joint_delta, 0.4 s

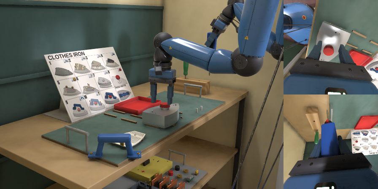R joints 17 -1 135 13 -106 -20, 463 -280 289, 50 8 -86, -17 99 0, 46. L joints -4 1 103 0 -103 -74, 439 194 104, 0 1 -100, 98 21 0, 56. Torso joints 769. Base. Camera -165 1154 427, 57 -78 -26, -81 -59 1

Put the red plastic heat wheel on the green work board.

R500500502500498501490 L449514485503501431500 B500500500
